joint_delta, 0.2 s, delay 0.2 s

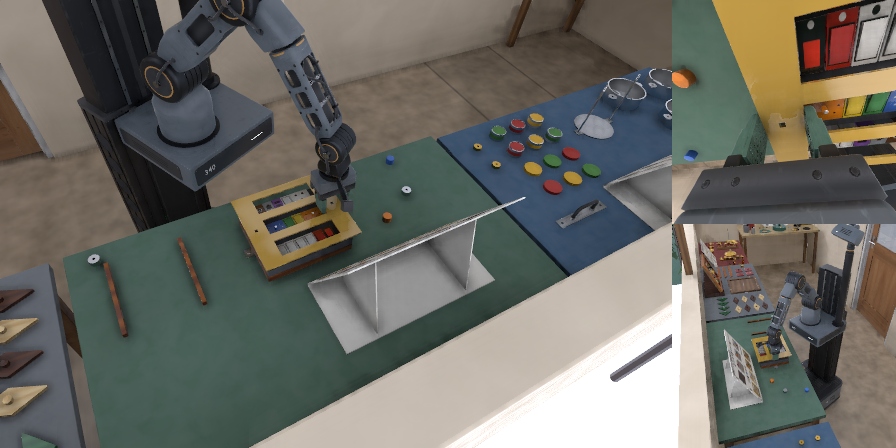R joints -10 36 113 1 31 35, 471 77 89, 0 1 -100, -42 -91 -1, 47. Torso joints 568. Base. Camera 878 -543 919, -33 53 -78, 80 59 6

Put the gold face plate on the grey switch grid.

R500513499496489503488
